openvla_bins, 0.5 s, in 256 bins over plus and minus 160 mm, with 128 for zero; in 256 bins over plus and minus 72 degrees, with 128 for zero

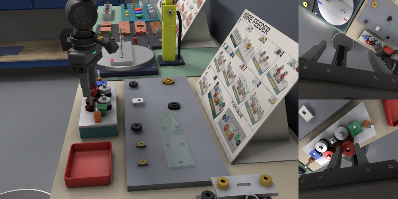R -163 -29 908, 2 88 47, -24 46 -86, 35. L -174 -470 1016, 2 88 47, 38 43 -82, 110. Camera 504, -2 -88 -47

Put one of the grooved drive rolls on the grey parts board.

134 126 127 128 128 128 72 128 128 128 128 128 128 255
